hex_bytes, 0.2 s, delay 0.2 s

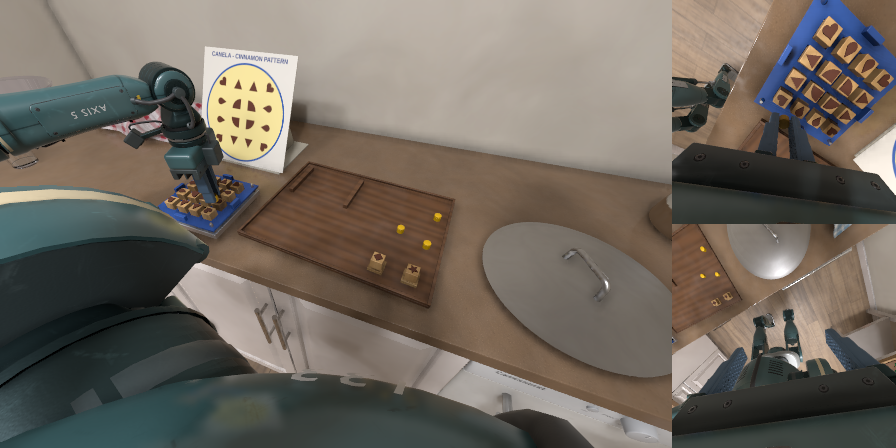R 288 -16 70, 0 100 0, 80 0 -60, 110. L -261 344 444, 0 100 0, 1 0 100, 15. Base. Head 37 44. Camera 1345, 0 70 72, 100 0 0

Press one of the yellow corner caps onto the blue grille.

800800800800800800000A808427FB80480A7C7ECF800800800800800
